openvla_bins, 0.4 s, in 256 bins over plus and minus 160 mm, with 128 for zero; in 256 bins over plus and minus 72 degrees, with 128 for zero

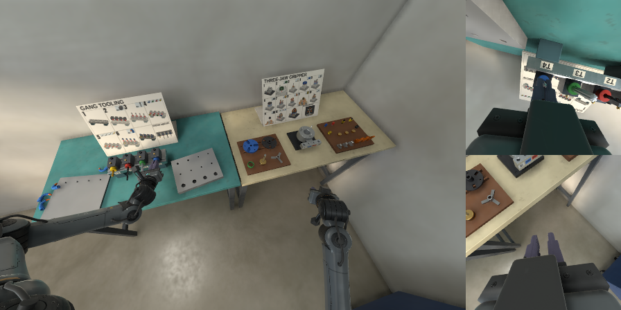R 380 165 706, 26 -8 96, 95 20 -24, 20. L -404 45 809, -18 -58 79, -97 22 -6, 5. Base. Head 15 60. Camera 1675, 0 -51 -86

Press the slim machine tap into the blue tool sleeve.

128 128 128 128 128 128 55 128 126 125 129 129 127 0 128 128 128 128 128
